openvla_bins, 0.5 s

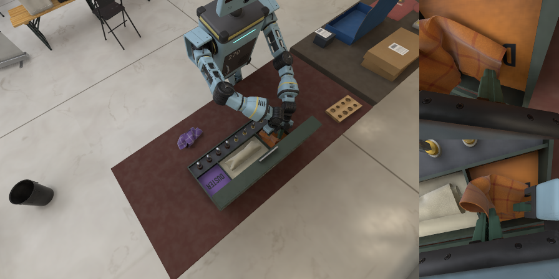R 377 -36 1248, 9 45 89, 79 -57 21, 3. L 463 -17 1318, -10 87 48, 95 -6 30, 0. Base. Camera 2036, -9 -45 -89

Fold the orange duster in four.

128 128 128 128 128 128 0 127 118 118 128 128 128 0 128 128 128
